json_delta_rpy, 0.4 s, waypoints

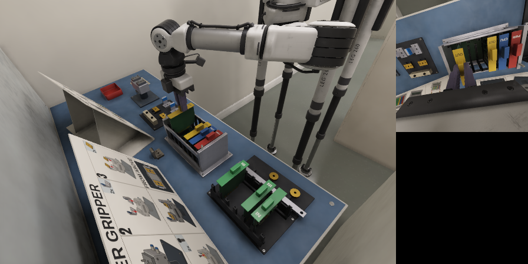R 679 -54 156, -1 -1 -100, 2 100 -1, 11. Base. Camera 940 424 535, -39 -62 -68, -77 62 -12

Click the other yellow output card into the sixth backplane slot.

{"arm": {"position": {"x": 1.3, "y": -0.2, "z": -10.6}, "rotation": {"roll": 0.1, "pitch": -0.2, "yaw": 0.1}, "grip": 0.00}, "base": {"forward": -0.2, "left": -0.1, "turn_left": 0.0}}
